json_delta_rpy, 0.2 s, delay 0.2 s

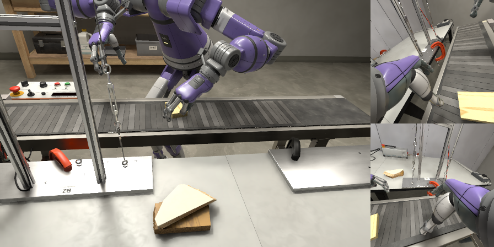R 429 109 163, -5 38 -92, 97 24 4, 96, tips 15 -10 124, 24 103 125, 7 103 126, -10 40 66. L 386 359 66, 5 -26 -96, -99 11 -8, 80, tips 15 0 125, 24 -96 126, 6 -95 125, -10 -40 66. Camera 910 754 472, -68 -47 -57, -60 79 6

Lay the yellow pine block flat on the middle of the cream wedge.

{"left": {"position": {"x": -28.1, "y": -25.7, "z": -7.7}, "rotation": {"roll": 1.6, "pitch": 0.8, "yaw": -8.3}, "grip": 0.89, "index": {"index_x": 0.0, "index_y": 1.1, "index_z": 0.0}}}
